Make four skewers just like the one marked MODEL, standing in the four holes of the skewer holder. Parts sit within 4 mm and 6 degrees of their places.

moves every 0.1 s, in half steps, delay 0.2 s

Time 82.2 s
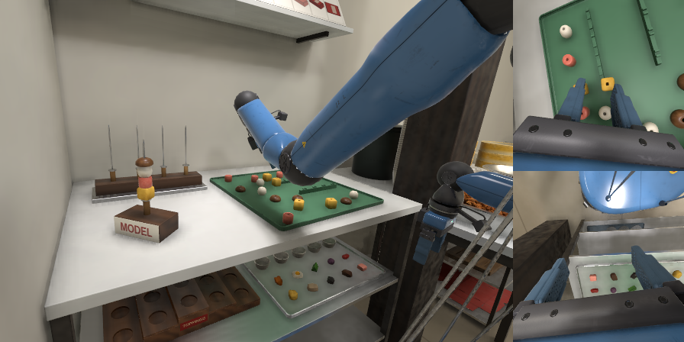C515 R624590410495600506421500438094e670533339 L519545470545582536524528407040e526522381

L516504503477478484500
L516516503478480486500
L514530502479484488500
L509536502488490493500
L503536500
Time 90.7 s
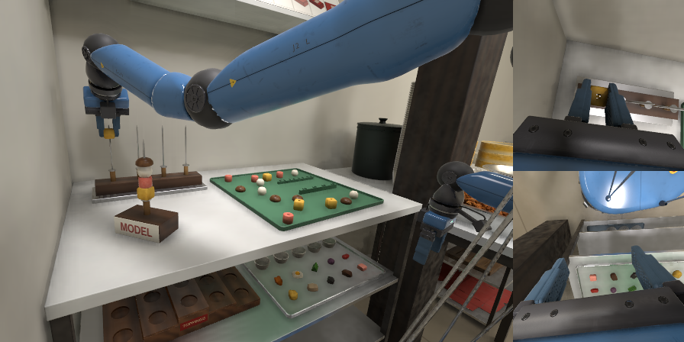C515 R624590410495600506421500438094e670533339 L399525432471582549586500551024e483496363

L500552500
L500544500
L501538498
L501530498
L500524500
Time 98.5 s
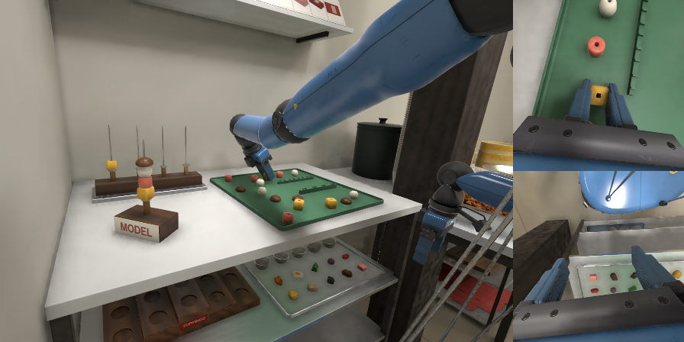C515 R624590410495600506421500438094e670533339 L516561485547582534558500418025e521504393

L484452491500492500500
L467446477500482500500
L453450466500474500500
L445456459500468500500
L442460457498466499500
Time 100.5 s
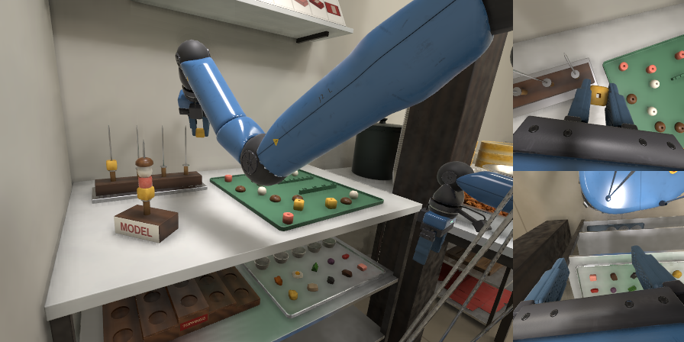C515 R624590410495600506421500438094e670533339 L455519446494582557599500512025e504519368

L415472465502470501500
L416470466500468503500
L414472469499470502500
L411476475500472500500
L417482493500476500500
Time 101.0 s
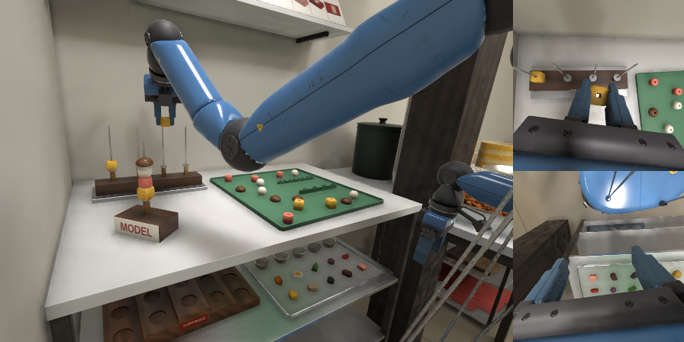C515 R624590410495600506421500438094e670533339 L431511437477582553592500539025e495511366

L429490513500484500500
L450500526500492503500
L471508528
L488512521
L496510507
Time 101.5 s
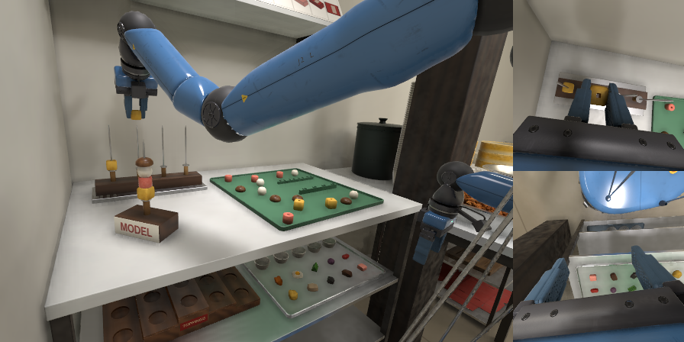C515 R624590410496600506421500438094e670533339 L414510439471582549586500551025e488499369

hold
L500502500
hold
hold
L504500501
L507504504
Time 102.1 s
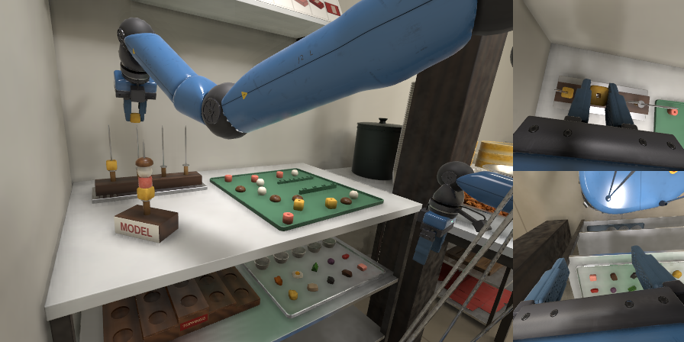C515 R624590410496600506421500438094e670533339 L413512440470582550586500551025e488499369

L506510502
L502512501
L500514500
L500516500
L501520498
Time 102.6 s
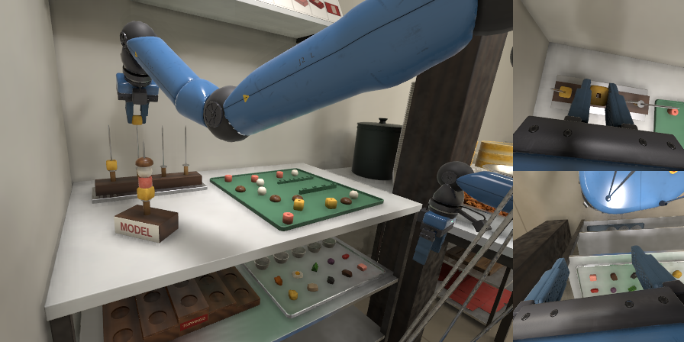C515 R624590410495600506421500438094e670533339 L414514441470582550586500551025e489501369

L501526498
L500538500
L499550502
L500556503
L502554501
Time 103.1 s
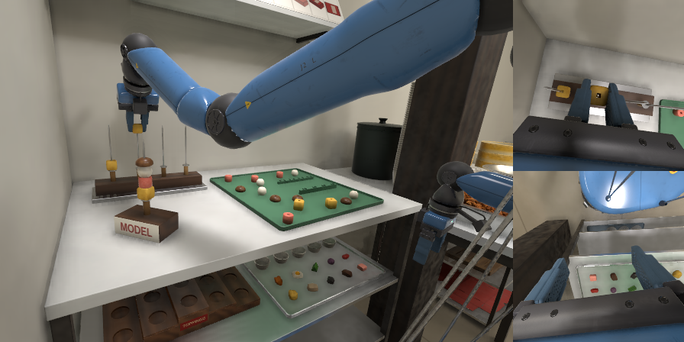C515 R624590410495600506421500438094e670533339 L414522441470582549586500551025e491505367

L501554498
L501552498
L501546498
L503538500
L500530500
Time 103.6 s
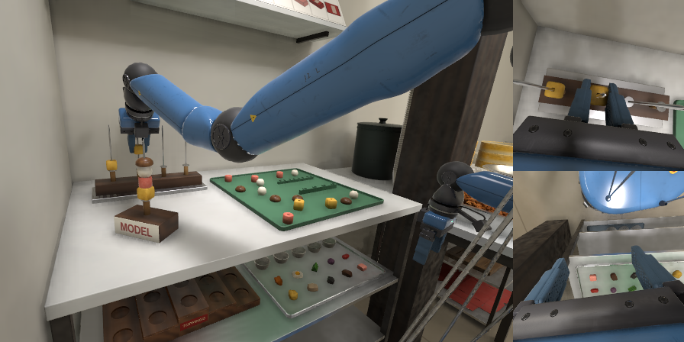C515 R624590410495600506421500438094e670533339 L415537441470582549586500551025e494511365

L500524500
L498516499
L500512500
L500506500
hold
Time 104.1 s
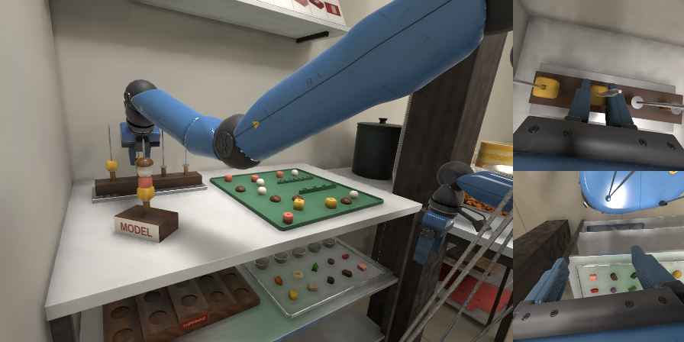C515 R624590410495600506421500438094e670533339 L414544441470582550586500551025e495512365

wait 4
L500498500
hold
L500498500
hold
hold
L500500500500500500515
hold
hold
L501498498
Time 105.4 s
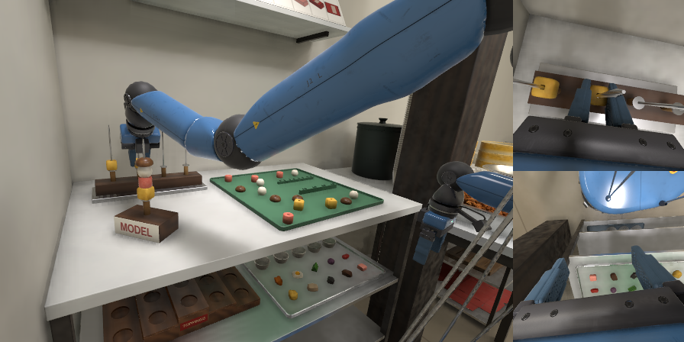C515 R624590410495600506421500438094e670533339 L414545441470582550586500551025e494512365

hold
hold
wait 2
L501496498
L505490494
L509484486
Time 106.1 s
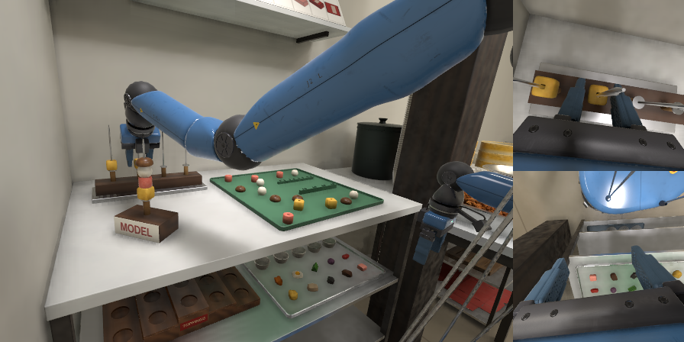C515 R624590410495600506421500438094e670533339 L415544441470582550586500551040e495512365

L511476478
L514466470
L522458464
L539456460498504499500
L558460460498508499500
